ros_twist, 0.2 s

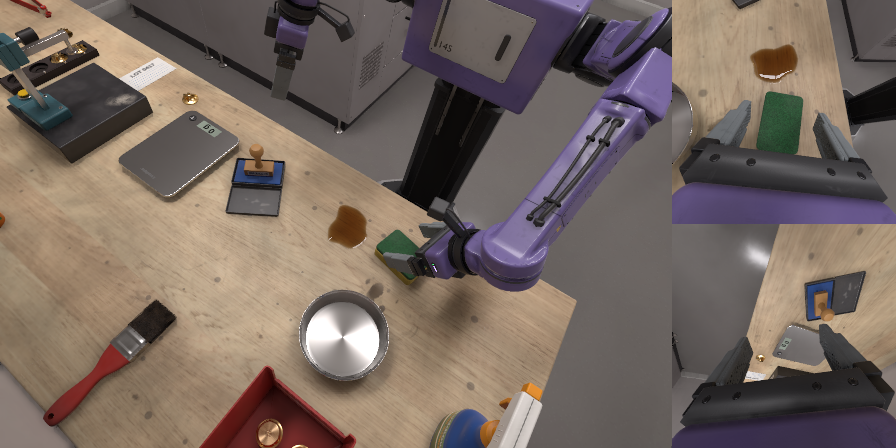R 496 -246 195, 14 -20 -97, 83 56 0, 94. L 589 132 67, -14 -64 -76, -98 21 0, 88. Camera 959 185 647, -47 -27 -84, -59 81 7

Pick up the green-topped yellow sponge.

right_twist: {linear: {x: 0.000, y: 0.000, z: 0.000}, angular: {x: 0.00, y: 0.00, z: 0.00}}
right_gripper: {position: 0.094}
left_twist: {linear: {x: 0.001, y: -0.008, z: -0.096}, angular: {x: -0.04, y: 0.01, z: 0.00}}
left_gripper: {position: 0.080}
